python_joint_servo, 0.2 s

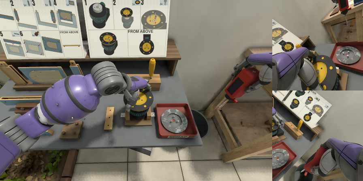R joints 97 94 -74 125 79 -57 22, 415 -348 268, 0 0 -100, 98 21 0, 35, tips 17 21 125, 22 71 125, 5 71 126, -12 64 121. L joints 61 29 -55 118 36 -76 29, 442 -13 144, 1 -6 -100, -78 63 -4, 96, tips 16 24 117, 21 -112 121, 4 -112 123, -13 -106 122. Torso joints 477. Base. Head 0 50. Camera 140 0 562, 64 0 -77, 0 -100 0
right.servo_j([1.700, 1.649, -1.298, 2.182, 1.380, -0.996, 0.389])
right.gripper.move(0.035)
right.move_thumb(0.017, 0.021, 0.125)
right.move_index(0.022, 0.071, 0.125)
right.move_middle(0.005, 0.071, 0.126)
right.move_ring(-0.012, 0.064, 0.121)
left.servo_j([1.065, 0.501, -0.968, 2.064, 0.631, -1.334, 0.510])
left.gripper.move(0.096)
left.move_thumb(0.016, 0.024, 0.117)
left.move_index(0.021, -0.112, 0.121)
left.move_middle(0.004, -0.112, 0.123)
left.move_ring(-0.013, -0.106, 0.122)
torso.move(0.477)
base.move(0.000, 0.000, 0.000)
head.move(0.001, 0.880)

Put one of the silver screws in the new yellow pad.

right.servo_j([1.701, 1.648, -1.296, 2.181, 1.382, -0.999, 0.389])
right.gripper.move(0.021)
right.move_thumb(0.020, 0.063, 0.108)
right.move_index(0.020, 0.044, 0.116)
right.move_middle(0.005, 0.057, 0.120)
right.move_ring(-0.012, 0.062, 0.120)
left.servo_j([1.059, 0.503, -0.970, 2.064, 0.625, -1.329, 0.510])
left.move_thumb(0.016, 0.025, 0.116)
left.move_index(0.021, -0.113, 0.120)
left.move_middle(0.004, -0.114, 0.121)
left.move_ring(-0.013, -0.108, 0.120)
